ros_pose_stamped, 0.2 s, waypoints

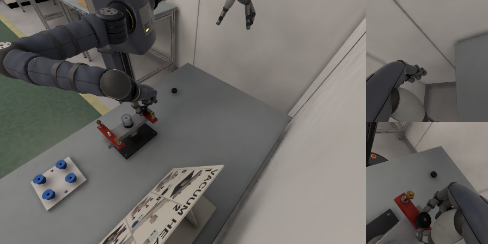R 254 -440 118, 1 0 -100, 11 99 0, 19, tips 14 24 125, 16 69 126, 6 45 69, -10 42 62, -21 41 56. L 523 -84 313, 0 0 -100, -100 0 0, 96, tips 15 12 123, 21 -106 124, 4 -106 125, -13 -107 122, -28 -104 102. Base. Camera 487 -830 587, -12 61 -78, 97 23 3
right_pose: {position: {x: 0.2539, y: -0.4405, z: 0.1183}, orientation: {x: 0.056, y: 0.998, z: 0.000, w: 0.003}}
right_gripper: {position: 0.0186}
right_thumb: {thumb_x: 0.0138, thumb_y: 0.0237, thumb_z: 0.1249}
right_index: {index_x: 0.0161, index_y: 0.0695, index_z: 0.1256}
right_middle: {middle_x: 0.0063, middle_y: 0.0451, middle_z: 0.0688}
right_ring: {ring_x: -0.0101, ring_y: 0.0416, ring_z: 0.0623}
right_little: {little_x: -0.0213, little_y: 0.0407, little_z: 0.0557}
left_pose: {position: {x: 0.5230, y: -0.0837, z: 0.3131}, orientation: {x: 0.707, y: -0.707, z: 0.000, w: 0.000}}
left_gripper: {position: 0.0960}
left_thumb: {thumb_x: 0.0151, thumb_y: 0.0120, thumb_z: 0.1231}
left_index: {index_x: 0.0211, index_y: -0.1057, index_z: 0.1242}
left_middle: {middle_x: 0.0040, middle_y: -0.1062, middle_z: 0.1253}
left_ring: {ring_x: -0.0126, ring_y: -0.1069, ring_z: 0.1215}
left_little: {little_x: -0.0281, little_y: -0.1044, little_z: 0.1022}
base: {forward: 0.0000, left: 0.0000, turn_left: 0.000}

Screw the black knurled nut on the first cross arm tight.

right_pose: {position: {x: 0.2539, y: -0.4405, z: 0.1183}, orientation: {x: 0.052, y: 0.999, z: -0.001, w: 0.003}}
right_gripper: {position: 0.0048}
right_thumb: {thumb_x: -0.0015, thumb_y: 0.0344, thumb_z: 0.1241}
right_index: {index_x: 0.0306, index_y: 0.0595, index_z: 0.1248}
right_middle: {middle_x: 0.0062, middle_y: 0.0454, middle_z: 0.0678}
right_ring: {ring_x: -0.0101, ring_y: 0.0416, ring_z: 0.0625}
right_little: {little_x: -0.0210, little_y: 0.0407, little_z: 0.0557}
left_pose: {position: {x: 0.5232, y: -0.0838, z: 0.3128}, orientation: {x: 0.707, y: -0.707, z: 0.000, w: 0.000}}
base: {forward: 0.0002, left: 0.0000, turn_left: 0.001}
